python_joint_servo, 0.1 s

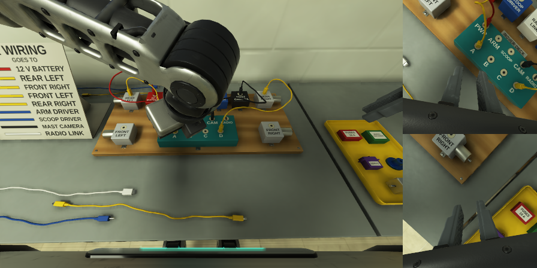R joints 89 93 -77 111 -75 87 143, 363 -396 201, 16 26 -95, 84 -54 0, 21. L joints 111 13 -99 126 88 -98 145, 335 55 189, 40 27 -88, 56 -83 1, 22. Torso joints 446. Base. Head 0 53. Camera 114 -1 451, 60 0 -80, 0 -100 0
right.servo_j([1.553, 1.620, -1.350, 1.941, -1.305, 1.517, 2.488])
right.gripper.move(0.021)
left.servo_j([1.940, 0.227, -1.735, 2.196, 1.528, -1.707, 2.525])
left.gripper.move(0.022)
torso.move(0.446)
base.move(0.000, 0.000, 0.000)
head.move(0.000, 0.929)

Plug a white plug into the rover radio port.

right.servo_j([1.555, 1.620, -1.348, 1.941, -1.305, 1.519, 2.490])
left.servo_j([1.944, 0.378, -1.658, 2.244, 1.674, -1.686, 2.526])
left.gripper.move(0.026)
head.move(0.000, 0.928)
